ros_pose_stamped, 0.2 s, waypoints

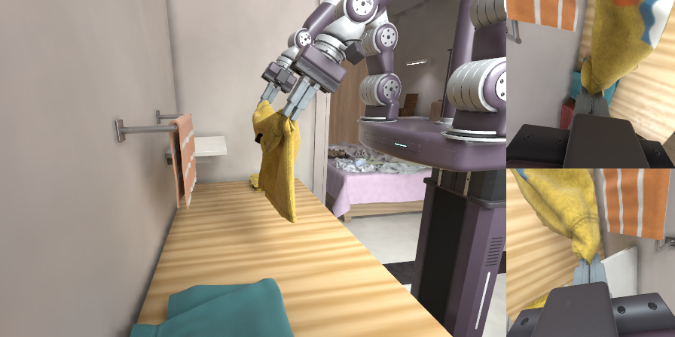R 480 -138 1179, 55 7 -83, 83 0 55, 5. L 480 169 1175, 55 -2 -84, -84 -1 -55, 6. Base. Camera 636 711 1212, -13 -96 -26, -99 15 -3
right_pose: {position: {x: 0.4805, y: -0.1385, z: 1.1788}, orientation: {x: 0.670, y: 0.684, z: 0.226, w: 0.180}}
right_gripper: {position: 0.0052}
left_pose: {position: {x: 0.4797, y: 0.1686, z: 1.1748}, orientation: {x: -0.678, y: 0.678, z: -0.209, w: 0.196}}
left_gripper: {position: 0.0064}
base: {forward: 0.0000, left: 0.0000, turn_left: 0.000}

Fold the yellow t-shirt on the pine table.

right_pose: {position: {x: 0.4814, y: -0.1353, z: 1.1878}, orientation: {x: 0.667, y: 0.683, z: 0.233, w: 0.185}}
right_gripper: {position: 0.0000}
left_pose: {position: {x: 0.4790, y: 0.1741, z: 1.1855}, orientation: {x: -0.677, y: 0.674, z: -0.216, w: 0.203}}
left_gripper: {position: 0.0050}
base: {forward: 0.0000, left: -0.0002, turn_left: 0.000}
